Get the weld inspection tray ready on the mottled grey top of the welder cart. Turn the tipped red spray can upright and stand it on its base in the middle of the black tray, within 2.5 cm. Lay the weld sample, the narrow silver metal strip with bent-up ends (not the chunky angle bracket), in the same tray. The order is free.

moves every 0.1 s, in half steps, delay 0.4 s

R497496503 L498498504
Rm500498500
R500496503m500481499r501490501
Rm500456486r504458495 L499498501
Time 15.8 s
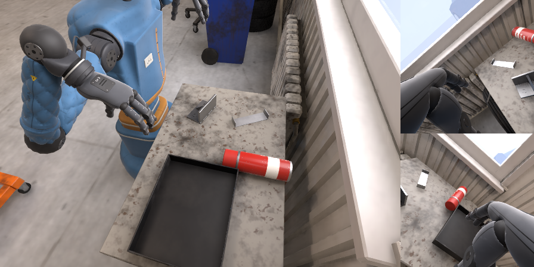C552 R456596340500600500596500473096t517487622i529606624m506607625r482607621e390611338 L492583450500600500404500527096t517513622i529394623m506393625r482393621e513552518

Ri500499500m500444464r505436468
Rm500456457r504447448
Rm500480467r501474453
hold
Rm500498493r500500492
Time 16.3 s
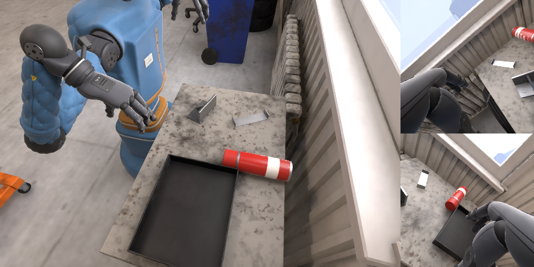C552 R456596340500600500596500473087t517487622i529606624m506575618r484580621e390611338 L492583450500600500404500527096t517513622i529394623m506393625r482393621e513552518

Rm500500496r500500497
Rm500500497
hold
R499496501501500499500
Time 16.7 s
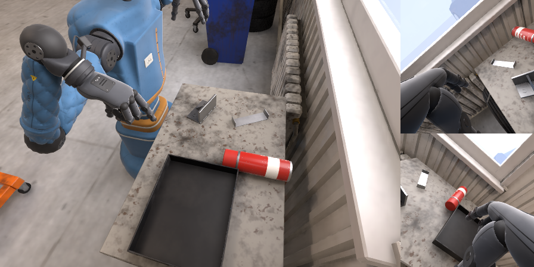C552 R456596340500600500596500473071t517487622i529605624m506544579r487540569e390611338 L492583450500600500404500527096t517513622i529394623m506393625r482393621e513552518

hold
R501494501503498497500
R503494500504498496500e510506499
R504494499504498496500e514510498
R504494499504498496500e514508498
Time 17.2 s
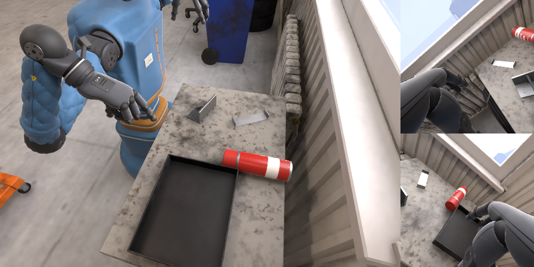C552 R456596340500600501596500473071t517487622i529605624m506544575r487540567e390611338 L492583450500600500404500527096t517513622i529394623m506393625r482393621e513552518

R507494499506498495500e510508499
R510494499507498496500e514508498
R510496499509498495500e520510498
R516498499512498495500e520512498
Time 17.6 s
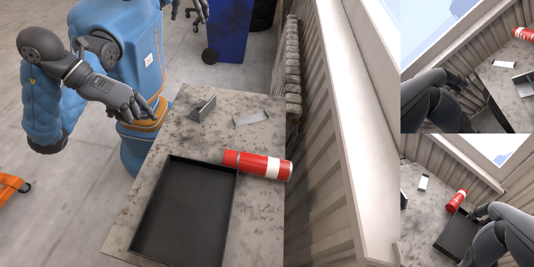C552 R457596339503600504597498475071t517487622i529605624m506544575r487540567e391612338 L492583450500600500404500527096t517513622i529394623m506393625r482393621e513552518

R521502500514500495500e523512498
R525506501516502497500e528514499
R531510505520502498500e533516500
R538514509523504501500e535518501
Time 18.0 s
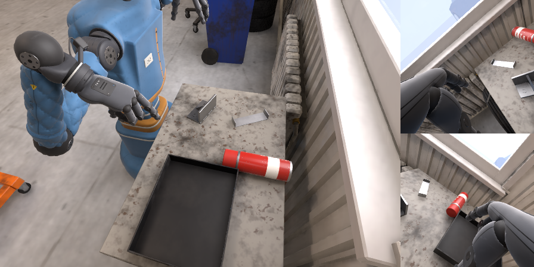C552 R459595339506599510597497476071t517487622i529605624m506544575r487540567e395614338 L492583450500600500404500527096t517513622i529394623m506393625r482393621e513552518

R543520512525506504500e538518501
R550524517527506506500e542518502
R554524521525506507500e544518504
R557526527525506510500e549516504
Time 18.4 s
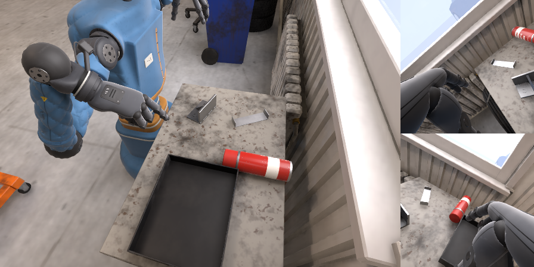C552 R465597339508597523597498475071t517487622i529605624m506544575r487540567e401618338 L492583450500600500404500527096t517513622i529394623m506393625r482393621e513552518

R561526532523506511500e553514506
R565524536522506513500e555510507
R566522543519506515500e558506508
R565520549517506517500e559504509
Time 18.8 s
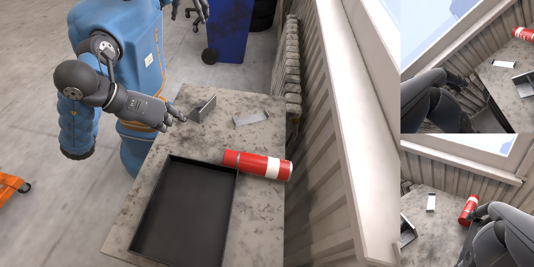C552 R476602343504591541595508471071t517487622i529605624m506544575r487540567e410621338 L492583450500600500404500527096t517513622i529394623m506393625r482393621e513552518

R568518552515506516500
R566516556512506516500
R565514560509506519500e562490512
R564510563506506519500e562482512
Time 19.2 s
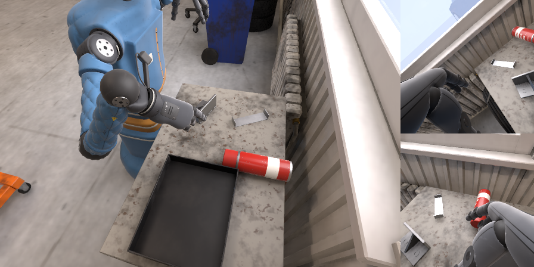C552 R489607350498584555593522470071t517487622i529605624m506544575r487540567e422623339 L492583450500600500404500527096t517513622i529394623m506393625r482393621e513552518

R561508566502508517500e561480515
R559508566498508518500e561476518
R554508564495508518500e560470519
R550506562492510518500e556468520
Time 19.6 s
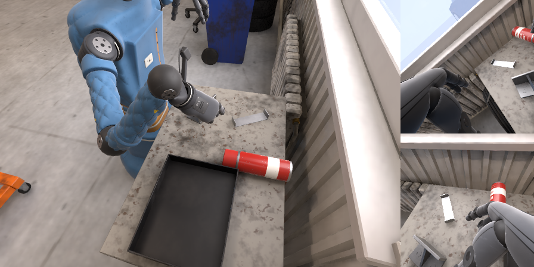C552 R505612363487576564586540470071t517487622i529605624m506544575r487540567e435622342 L492583450500600500404500527096t517513622i529394623m506393625r482393621e513552518

R545506559488512516500e554464521
R541506555485512513500e550462523
R537504550484514512500e547458522
R536504543480516510500e544454522
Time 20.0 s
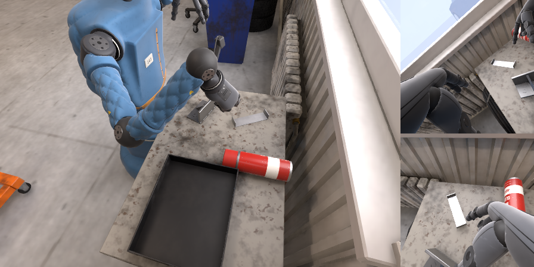C552 R518615377480574564578552465071t517487622i529605624m506544575r487540567e449616346 L492583450500600500404500527096t517513622i529394623m506393625r482393621e513552518

R533504537478516509500e541454525
R531500531477516507500e537452526
R527498524474518504500e533452525
R524498518474518501500e530454524
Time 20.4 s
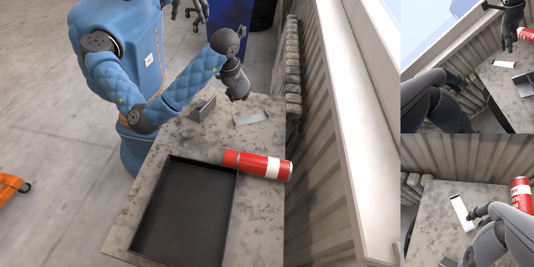C552 R528617389476578558567556452071t517487622i529605624m506544575r487540567e460607350 L492583450500600500404500527096t517513622i529394623m506393625r482393621e513552518

R523496511476518500500e524454524
R521494505475518499500e523454525
R518492500473518497500e518456524
R517490495475518496500e516458524
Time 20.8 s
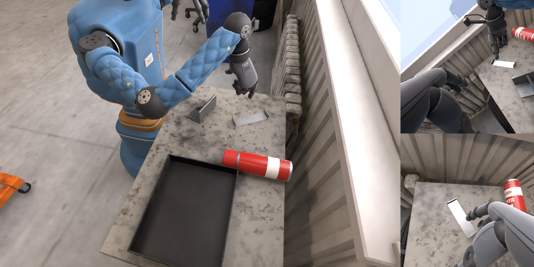C552 R535618395478586546556550434071t517487622i529605624m506544575r487540567e468597356 L492583450500600500404500527096t517513622i529394623m506393625r482393621e513552518

R516486491478518496500e512460522
R513484488479516495500e512464522
R512484487479514492500e509468519
R511482488481514493500e506470519
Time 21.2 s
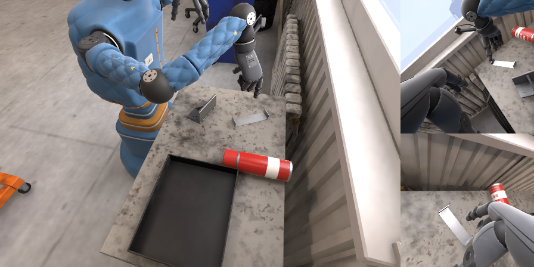C552 R541618396484594531546535419071t517487622i529605624m506544575r487540567e472586361 L492583450500600500404500527096t517513622i529394623m506393625r482393621e513552518

R508482485483512493500e508476517
R508482485483512493500e502476514
R505484488486510494500e505480514
R505484490489508494500e502482511
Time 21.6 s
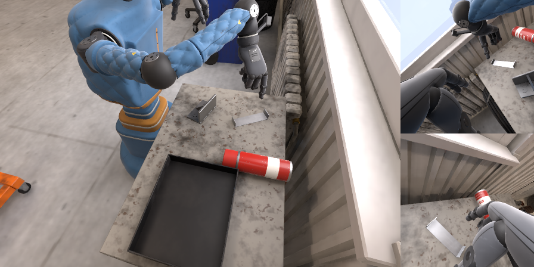C552 R545616392491598517537519409071t517487622i529605624m506544575r487540567e474578365 L492583450500600500404500527096t517513622i529394623m506393625r482393621e513552518

R503486492490506495500
R500490494493504498500
R500490497496504498500
hold
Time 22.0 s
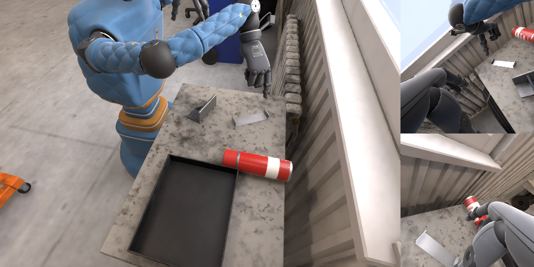C552 R547613388497600506529506404071t517487622i529605624m506544575r487540567e475572367 L492583450500600500404500527096t517513622i529394623m506393625r482393621e513552518

hold
hold
hold
hold
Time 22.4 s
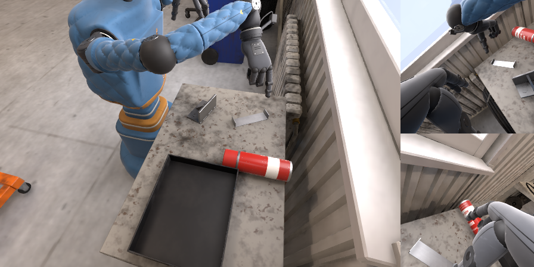C552 R548611386500600500525501403071t517487622i529605624m506544575r487540567e475570369 L492583450500600500404500527096t517513622i529394623m506393625r482393621e513552518

R496496501
hold
R497496503
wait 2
R497506503t500502501i499494502e500496503
R497516503t500507502i499487502e501494504
R498522504t500511502i499484499e499498501
R498528504t500510501i499489497e504508502
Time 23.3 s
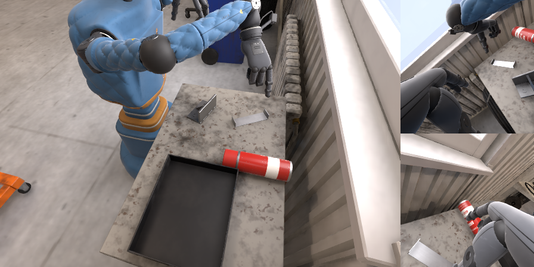C552 R548610386500600500525500403071t517487622i529605624m506544575r487540567e475570369 L492583450500600500404500527096t517513622i529394623m506393625r482393621e513552518

R500528503t500511499i499491491e507514502
R499530501t500510493
R497532500t500511488i500496493
R497532500t500508490i500496493
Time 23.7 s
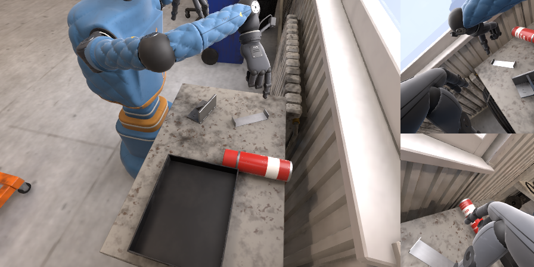C552 R548614387500600500525500403059t517493624i528592625m506544575r487540567e475569369 L492583450500600500404500527096t517513622i529394623m506393625r482393621e513552518

R497534503t500504493
R497538505t500502500i500497499
R497538505t500509499i499492499m500500497r500500498
R498536504t500502500i500498500m500500499r500500499
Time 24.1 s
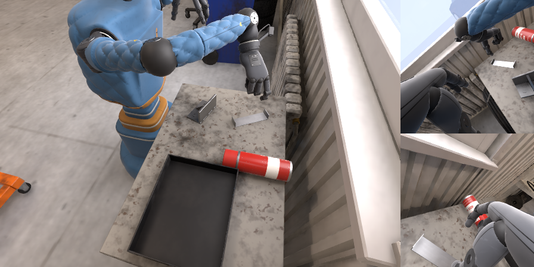C552 R548621387500600500525500403040t517508618i527583616m506544575r487540567e475572368 L492583450500600500404500527096t517513622i529394623m506393625r482393621e513552518

R499534501t500506498i499494497m500500498r500500498
R499534501t501508498i500493497m500500497r500500497e504516502
R499532501e507514505
R499532501t500495498i501507501m500500502r500500502e505516503
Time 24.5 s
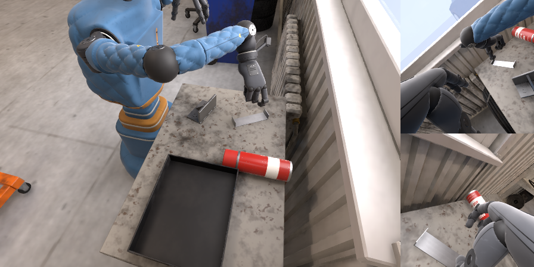C552 R548630387500600500525500403032t517513613i527578612m506544575r487540567e476577367 L492583450500600500404500527096t517513622i529394623m506393625r482393621e513552518

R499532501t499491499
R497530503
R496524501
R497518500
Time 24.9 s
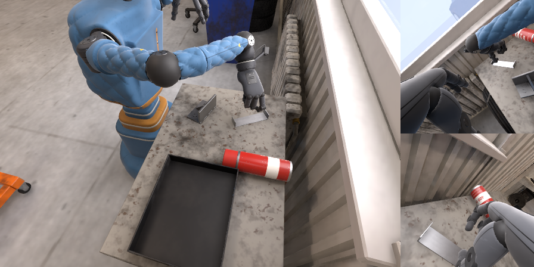C552 R548638387500600500525500403018t518522611i526569609m506544571r487540564e477580367 L492583450500600500404500527096t517513622i529394623m506393625r482393621e513552518

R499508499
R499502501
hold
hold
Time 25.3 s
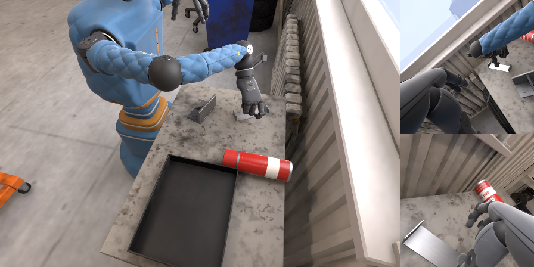C552 R548645387500600500525500403032t517514610i527579611m506544574r487540567e477584367 L492583450500600500404500527096t517513622i529394623m506393625r482393621e513552518

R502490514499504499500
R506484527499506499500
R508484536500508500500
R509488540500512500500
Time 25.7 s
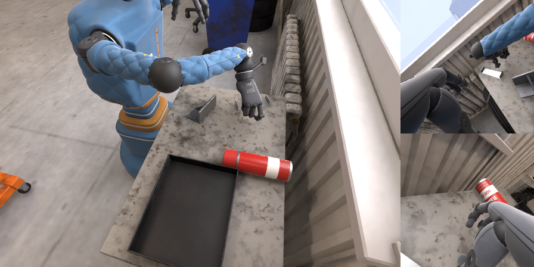C552 R548647387500600500525500403032t517513610i527579611m506544575r487540567e477584367 L492583450500600500404500527096t517513622i529394623m506393625r482393621e513552518

R512494543500512500500
R513498545500512500500e526504550
R510502544500512500500e524502551
R509504543500510500500e523508549
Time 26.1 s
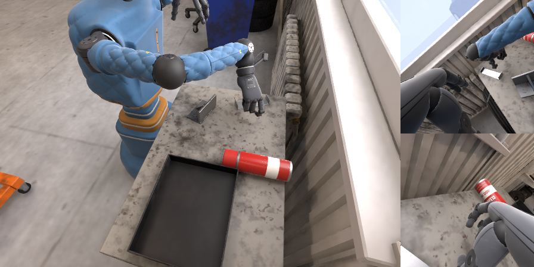C552 R549645392500600500521500402032t517513610i527579611m506544575r487540567e480584371 L492583450500600500404500527096t517513622i529394623m506393625r482393621e513552518

R509508537500508500500e520516544
R510512529499508499500
R503518516
R500518506
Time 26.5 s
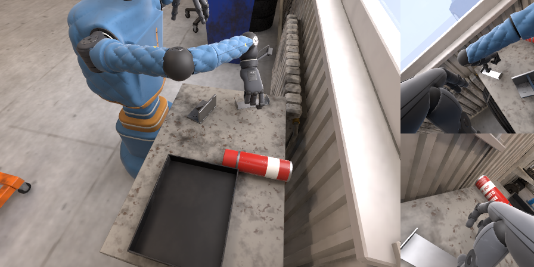C552 R552645401500600500511500401032t517513610i527579611m506544575r487540567e485585381 L492583450500600500404500527096t517513622i529394623m506393625r482393621e513552518

R497516500
R496514498
hold
R497500500
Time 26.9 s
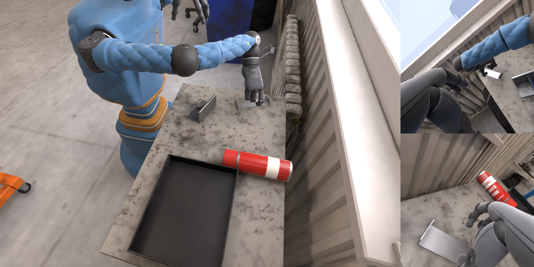C552 R554649407500600500506500400032t517513610i527579611m506544575r487540567e489588388 L492583450500600500404500527096t517513622i529394623m506393625r482393621e513552518

hold
hold
R495500510497506500500
R495502515496508501500
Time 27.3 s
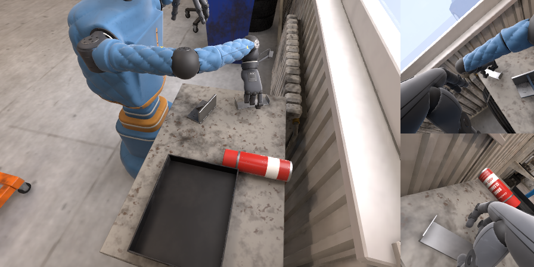C552 R554652407500600500506500400032t517513610i527579611m506544575r487540567e489590388 L492583450500600500404500527096t517513622i529394623m506393625r482393621e513552518

R495506512497506500500
R497510505
R499510501
R500510500
R500508500
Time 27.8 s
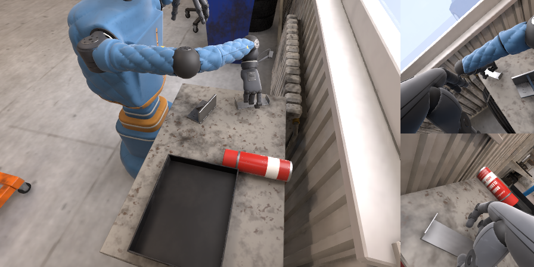C552 R553652409500600498503498400032t517513610i527579611m506544575r487540567e490590391 L492583450500600500404500527096t517513622i529394623m506393625r482393621e513552518

R497504500
R497500500
hold
hold
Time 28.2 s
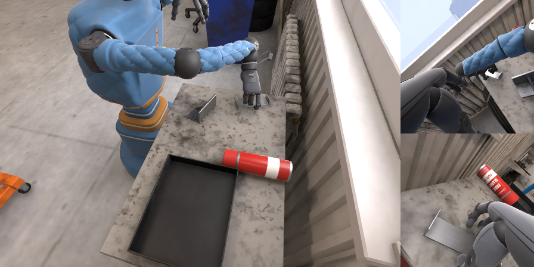C552 R553655409500600498501498400032t517513610i527579611m506544575r487540567e490592392 L492583450500600500404500527096t517513622i529394623m506393625r482393621e513552518

R497502500
R496504501
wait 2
Rt500502499i500497498
Rt500505498i500495498
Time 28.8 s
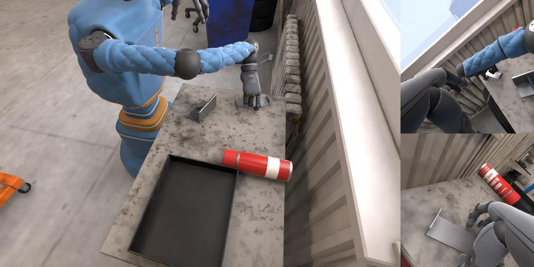C552 R554656409500600498502498400032t517513609i527579611m506544575r487540567e490593392 L492583450500600500404500527096t517513622i529394623m506393625r482393621e513552518

Rt500505499
Rt500505500i500495500
Rt500504500i500495500
Ri500495500
Rt500503500i500495500
R497498500t500499500i500499500
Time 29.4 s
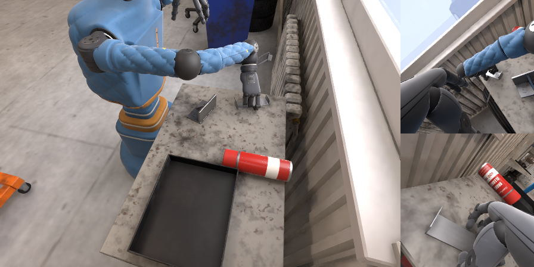C552 R553657409500600498502498400026t517517607i527575609m506544575r487540567e490593392 L492583450500600500404500527096t517513622i529394623m506393625r482393621e513552518

Rt500500499i500498499r500500499
Rt500502499i500497498m500500497r500500497
hold
Rt500504500i500496499m500500497r500500497
Rm500500497r500500497
Rt500504499i499494498m500500497r500500497
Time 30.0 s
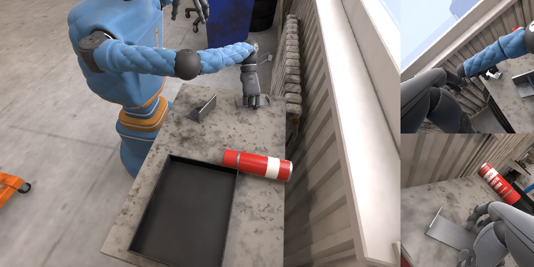C552 R553657409500600498501498400021t517520607i526570609m506544575r487540566e490593391 L492583450500600500404500527096t517513622i529394623m506393625r482393621e513552518

Rt500505499i499493498m500500497r500500497
R497498500
R497494500t500506499m500500497r500501497
R497488500
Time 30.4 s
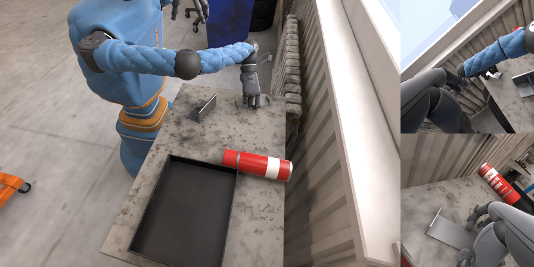C552 R553657409500600498502498400020t517521608i526571609m506544570r487540562e490593392 L492583450500600500404500527096t517513622i529394623m506393625r482393621e513552518

R499482499
R499480499t501506498m500500497r500501498
R499480501
R497478503
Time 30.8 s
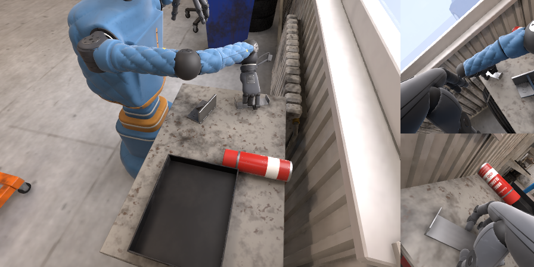C552 R553656409500600498501498400020t517521608i526570609m506544567r487541559e490593391 L492583450500600500404500527096t517513622i529394623m506393625r482393621e513552518

R497478503
R497480500
R499480501
R499480501
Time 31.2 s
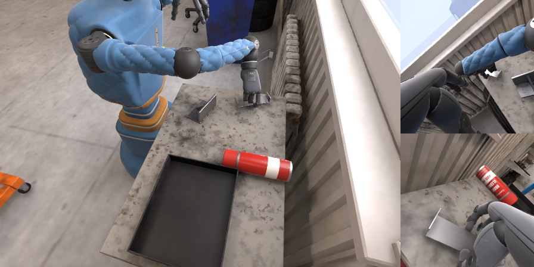C552 R553653409500600498501498400020t517521608i526570609m506544564r487542557e490591391 L492583450500600500404500527096t517513622i529394623m506393625r482393621e513552518

hold
R499494501
hold
hold
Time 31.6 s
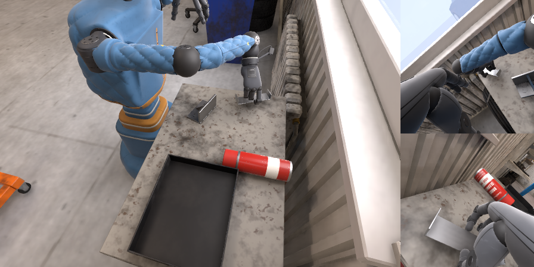C552 R553649409500600498502498400020t517521608i526570609m506544564r487542557e489589391 L492583450500600500404500527096t517513622i529394623m506393625r482393621e513552518

R494486500e501490504
R494476500500502500500
R495470497
R495470494500504500500
R494466490
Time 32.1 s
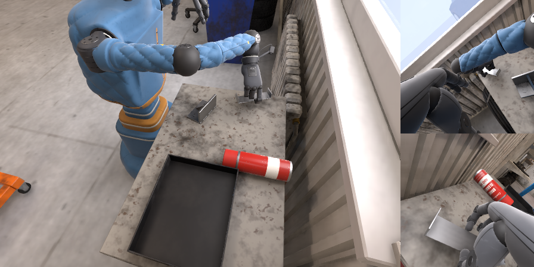C552 R554648409500600498502498400020t517521608i526570609m506544564r487542557e489589391 L492583450500600500404500527096t517513622i529394623m506393625r482393621e513552518

R492466488500504500500e497476497
R488466484500504500500e493468493
R483466478500504500500e490468485
R479468470500504500500e487470479
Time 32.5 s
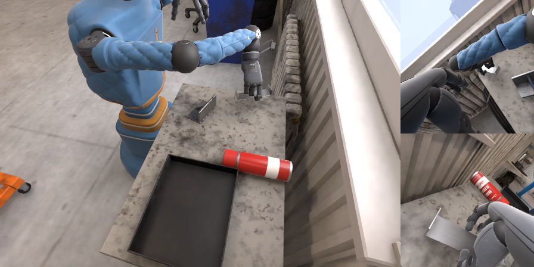C552 R553643408500600498500498400020t517521608i526570609m506544564r487542557e489585390 L492583450500600500404500527096t517513622i529394623m506393625r482393621e513552518

R478472466500506500500e483468478
R475474463500506500500e483466478
R471476464500506500500e480464478
R471478464500506500500e480470478
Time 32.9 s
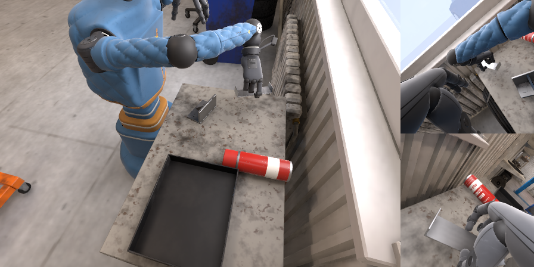C552 R551636404500600498497498400020t517521608i526570609m506544564r487542557e487578387 L492583450500600500404500527096t517513622i529394623m506393625r482393621e513552518

R471478462500506500500e480470478
R470482457500506503500e477478475
R470484454500506503500
R466482453500506500500
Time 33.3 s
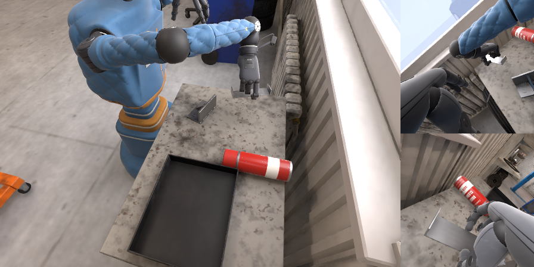C552 R546631396500600498493498400020t517521608i526570609m506544564r487542557e482570381 L492583450500600500404500527096t517513622i529394623m506393625r482393621e513552518

R462486451500506500500
R463486450500506500500
R465488448500506500500t502506498m500501500r500501500
R465490448499506501500e467496466
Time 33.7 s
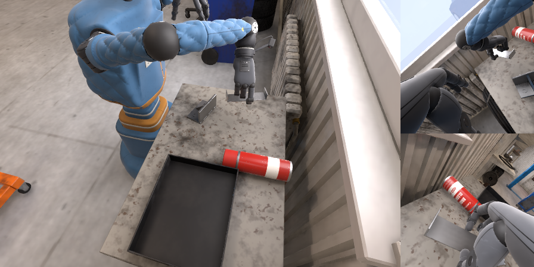C552 R540627387499600498488498401020t517521608i526570609m506544564r487542557e476565374 L492583450500600500404500527096t517513622i529394623m506393625r482393621e513552518

R462492448499508501500e468494470
R463494447500508500500
R464496444500506500500
R463496447499506501500
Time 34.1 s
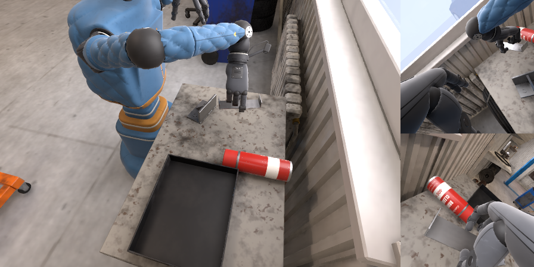C552 R532625375500600498484498401020t517521608i526570609m506544564r487542557e468564364 L492583450500600500404500527096t517513622i529394623m506393625r482393621e513552518

R465494451499508501500
R463492450500508500500
R462494448500506500500e462502475
R462496448499506499500
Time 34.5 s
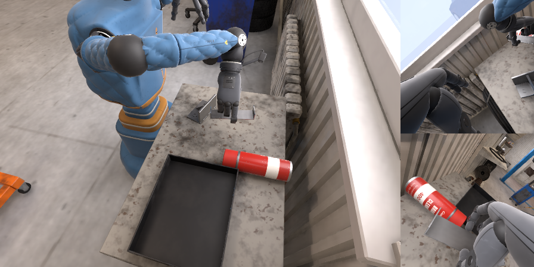C552 R524624363500600498478498402021t517521608i526570609m506545564r486543557e460563356 L492583450500600500404500527096t517513622i529394623m506393625r482393621e513552518

R465496451499506499500
R464496454499506501500
R464500454499506501500
R466500453500508500500
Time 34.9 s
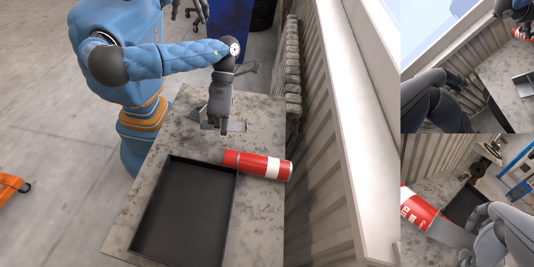C552 R516624351499600498473498404021t517521608i526570609m506545564r486543557e451564349 L492583450500600500404500527096t517513622i529394623m506393625r482393621e513552518

R466498453500508500500
R467498457500506500500
R468502459500506500500
R471506459499506501500
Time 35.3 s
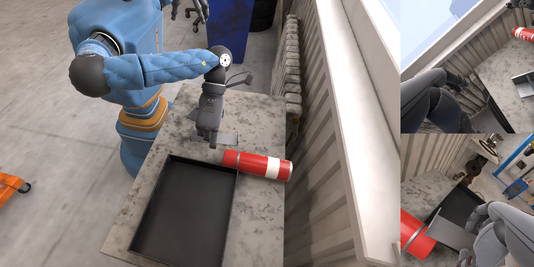C552 R509624340499600497469497405021t517521608i526570609m506545564r486543557e442566344 L492583450500600500404500527096t517513622i529394623m506393625r482393621e513552518

R473508460497504500500
R474512462499504499500
R474518465500506500500
R479524473
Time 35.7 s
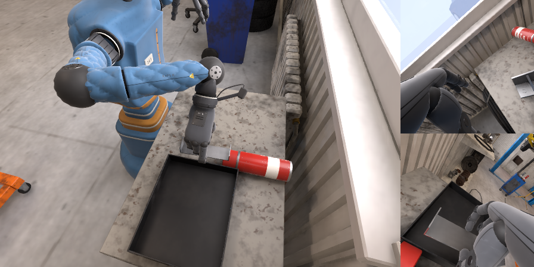C552 R502625329499600498464498407021t517521608i526570609m506545564r486543557e434570340 L492583450500600500404500527096t517513622i529394623m506393625r482393621e513552518

R486528481
R488530489499502499500
R490532495e499506499
R495530497
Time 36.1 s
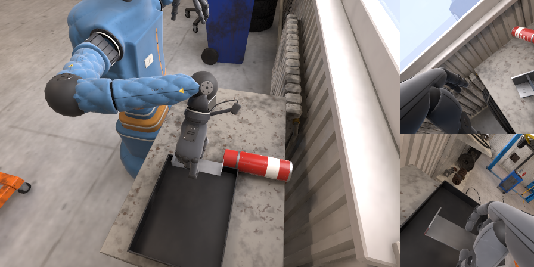C552 R496629320499600498460498408021t517521608i526570609m506545564r486543557e428574337 L492583450500600500404500527096t517513622i529394623m506393625r482393621e513552518

R499524501
R498522504
R498520504
R498510504
